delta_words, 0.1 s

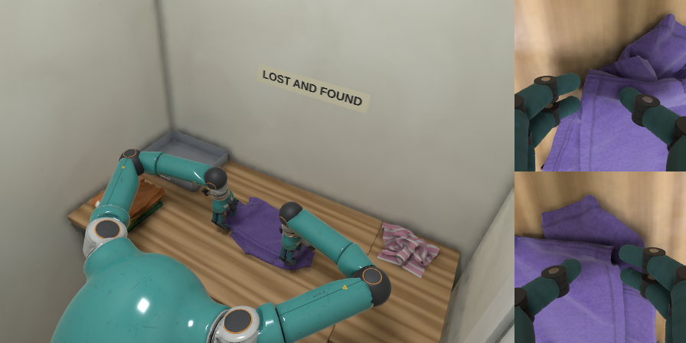R 162 1036 859, 15 97 20, -56 25 -79, 34, tips 0 -26 145, 12 25 146, -12 26 147. L -66 1037 1013, 14 97 21, 56 -25 79, 34, tips 0 26 145, 12 -25 146, -12 -26 146. Base. Camera 1885, 2 63 78, 100 -4 0

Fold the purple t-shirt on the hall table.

R down 14 tipaway 1 open 3t500498501i500501500m500501500 L down 14 tipaway 0 open 2t500502500i500500500m500499500
